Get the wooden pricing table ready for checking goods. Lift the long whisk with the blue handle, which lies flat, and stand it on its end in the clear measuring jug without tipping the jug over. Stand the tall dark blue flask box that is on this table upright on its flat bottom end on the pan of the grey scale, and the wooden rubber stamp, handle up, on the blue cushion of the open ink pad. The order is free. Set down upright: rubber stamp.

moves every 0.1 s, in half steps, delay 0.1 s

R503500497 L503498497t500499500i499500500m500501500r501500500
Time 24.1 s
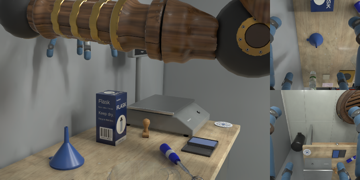C511 R688500519500600500405500470195t500390679i609500679m500609679r391500679e598450472 L455517494500600500595500530195t500610679i610500679m500390679r390500679e443490400

L507500502502504500500t500494500i494500500m500506500r506500500
L515504509504510501500t500488500i488500500m500512500r512500500e502492501
L523510517507518502500t500489500i488500500m500512500r512500500e501484498
L530516523511524502500t500491500i489500500m500511500r511500500e500488500
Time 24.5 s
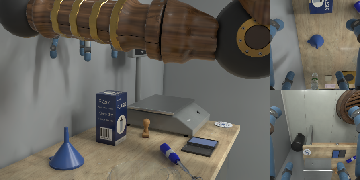C511 R688500519500600500405500470195t500390679i609500679m500609679r391500679e598450472 L457518496500600503597500523178t500599679i599500679m500401679r401500679e443488399

R504500499 L536520528513530501500t500494500i489500500m500511500r511500500e500490500
L537522532513532503500t500495500i489500500m500511500r511500500e502490500
L537522534515532502500t500495500i489500500m500511500r511500500e502490501
L537524534515532501500t500493500i489500500m500511500r511500500e503496503
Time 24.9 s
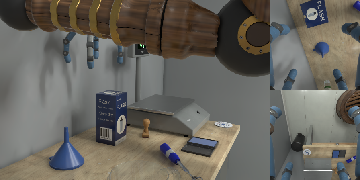C511 R688500519500600500405500470195t500390679i609500679m500609679r391500679e598450472 L465524504499599512600501499157t500591679i586500679m500414679r414500679e443485398

L535526533515534501500t500492500i496500500m500504500r504500500
L535528535515534501500t500491500i495500500m500505500r505500500
L535532535515532501500t500491500i497500500m500503500r503500500
L535538533515530502500t500501500i494500500m500506500r506500500
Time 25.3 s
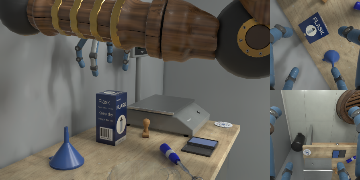C511 R688500519500600500405500470195t500390679i609500679m500609679r391500679e598450472 L472531513503598522596503474140t500581679i579500679m500421679r421500679e444490400

L533544527513528501500t500491500i479500499m500521499r521500499
L528550520511522502500t500498500i499500500m500501500r501500500e501558514
L518546514506514501500t500495500i498500500m500502500r502500500
L510534508504508499500t500501500i510500500m500490500r490500500
